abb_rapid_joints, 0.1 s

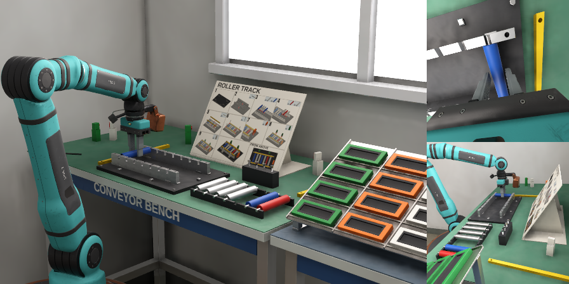R joints -37 -20 127 0 72 20, 366 226 869, 0 0 -100, -29 96 0, 33. Base. Camera -496 -1936 1508, 46 85 -25, 88 -48 -1
MoveAbsJ [-36.5,-19.8,127.2,0.0,72.5,19.5], vmax, fine, tool0;
g_MoveTo 32.9;
Set_base [0.0,0.0,0.0];

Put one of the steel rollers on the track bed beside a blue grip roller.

MoveAbsJ [-36.5,-20.1,126.3,0.0,73.8,19.5], vmax, fine, tool0;
g_MoveTo 32.4;
